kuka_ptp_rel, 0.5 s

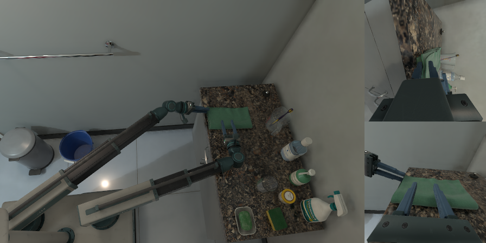R joints 76 140 140 77 -74 93, 446 -842 936, 97 -4 -22, -4 -100 0, 44. L joints -55 225 225 53 -39 30, 552 -745 899, 4 -92 -38, 2 -38 93, 17. Torso joints 501. Camera -75 -443 2075, 43 -12 -90, -11 -99 7

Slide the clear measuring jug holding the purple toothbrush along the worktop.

L: PTP_REL {A1 0.69, A2 -6.3, A3 -6.3, A4 1.18, A5 -0.35, A6 -1.09}
L: GRIP(18.1)
